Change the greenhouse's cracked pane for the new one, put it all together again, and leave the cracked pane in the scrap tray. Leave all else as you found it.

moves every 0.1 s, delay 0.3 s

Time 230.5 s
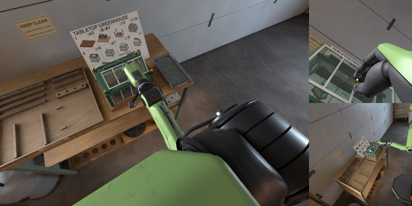C561 R467625361461567564464425556006t515535624i524557626m506557625r490539562e535629259

R498511503498500500500
R499507500496500499500
R500503499495500497500
R499502501494500496500
R498501503493500496500
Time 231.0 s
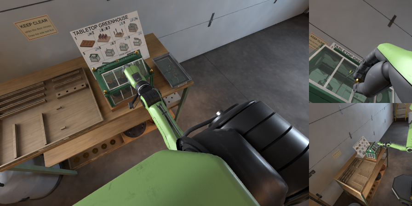C561 R466632363461568562465427559006t515535624i524557626m506557625r490539562e535629260

R498501503493500497500
R499501502494500497500
R499500502
R500500501499500499500
hold
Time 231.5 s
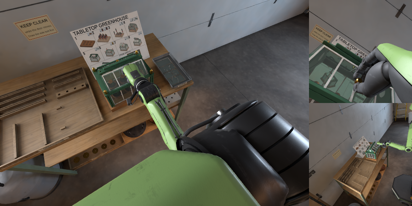C561 R466633364466577553461437567006t515536624i524557626m506557625r490539562e532629264

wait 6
Rt500503499i500498499m500499499
Rt500499500i500499500m500499500
Rt500498500i500502500m500502500
Rt500497500i500503500m500503500
Rt500496500i500504500m500504500
Rt500494500i500507500m500507500r500500501
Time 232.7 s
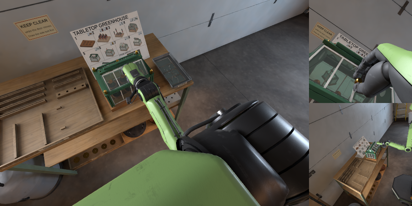C561 R466633364466578553460438567008t515535624i525557626m506557626r490539562e532629264

Rt500496500r500500502
Ri499504500r500501503
Rm500501500
Rr500500502
R503493495r500500501
